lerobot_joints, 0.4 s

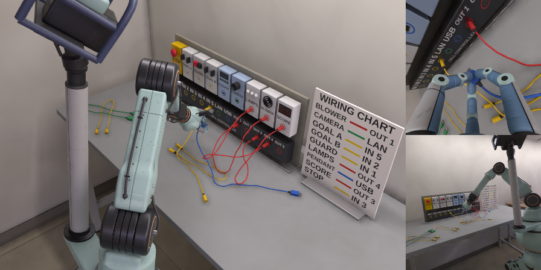R joints -49 31 103 82 -26 111, 471 436 110, 67 23 -70, -64 -30 -71, 10, tips 0 -10 143, 14 4 145, -14 4 145. Torso joints 230. Base. Camera -272 -687 1044, 45 67 -59, 83 -56 -1
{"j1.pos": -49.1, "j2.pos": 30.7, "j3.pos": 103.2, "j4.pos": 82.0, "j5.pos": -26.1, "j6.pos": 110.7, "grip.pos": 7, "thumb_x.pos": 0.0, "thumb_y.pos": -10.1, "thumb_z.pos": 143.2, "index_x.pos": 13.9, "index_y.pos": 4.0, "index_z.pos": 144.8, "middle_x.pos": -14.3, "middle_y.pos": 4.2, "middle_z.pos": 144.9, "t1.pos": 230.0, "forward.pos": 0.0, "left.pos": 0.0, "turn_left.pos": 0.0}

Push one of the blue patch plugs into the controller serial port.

{"j1.pos": -48.7, "j2.pos": 41.6, "j3.pos": 88.9, "j4.pos": 86.3, "j5.pos": -35.1, "j6.pos": 117.2, "grip.pos": 0, "thumb_x.pos": 0.0, "thumb_y.pos": -9.3, "thumb_z.pos": 143.0, "index_x.pos": 4.6, "index_y.pos": 3.2, "index_z.pos": 141.2, "middle_x.pos": -6.0, "middle_y.pos": 3.7, "middle_z.pos": 141.9, "t1.pos": 230.0, "forward.pos": 0.0, "left.pos": 0.0, "turn_left.pos": 0.0}
